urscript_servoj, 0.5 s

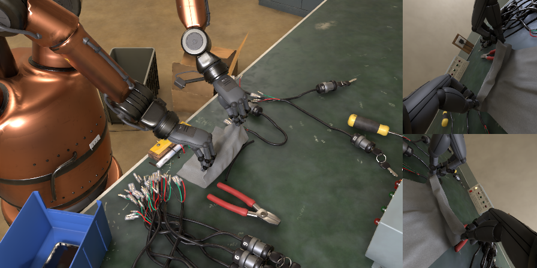R joints -31 60 -5 105 29 -32 -37, 533 110 75, 27 2 -96, 87 43 25, 0, tips 11 34 106, 15 43 106, 3 42 106, -11 38 102. L joints 49 42 32 121 0 -25 -61, 514 262 75, 26 3 -97, -93 28 -24, 0, tips 11 -32 105, 14 -43 105, 4 -41 106, -10 -38 102. Torso joints 78. Camera 933 -371 755, -47 55 -69, 79 61 -5
servoj([-0.5351, 1.0495, -0.0870, 1.8294, 0.5015, -0.5583, -0.6527]) # right
rq_move(255) # right
set_thumb([0.011, 0.034, 0.106]) # right
set_index([0.015, 0.043, 0.106]) # right
set_middle([0.003, 0.042, 0.106]) # right
set_ring([-0.011, 0.038, 0.102]) # right
servoj([0.8612, 0.7372, 0.5633, 2.1032, 0.0059, -0.4366, -1.0656]) # left
rq_move(255) # left
set_thumb([0.011, -0.032, 0.105]) # left
set_index([0.014, -0.043, 0.105]) # left
set_middle([0.004, -0.041, 0.106]) # left
set_ring([-0.010, -0.038, 0.102]) # left
set_torso([0.078])

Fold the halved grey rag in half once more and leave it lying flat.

servoj([-0.5109, 1.0767, -0.0646, 1.8796, 0.4925, -0.5145, -0.6334]) # right
rq_move(253) # right
set_thumb([0.014, 0.058, 0.097]) # right
set_index([0.016, 0.029, 0.100]) # right
set_middle([0.004, 0.035, 0.103]) # right
servoj([0.8241, 0.7441, 0.4778, 2.1554, 0.0833, -0.4248, -1.0841]) # left
set_thumb([0.015, -0.052, 0.097]) # left
set_index([0.016, -0.031, 0.101]) # left
set_middle([0.004, -0.036, 0.103]) # left
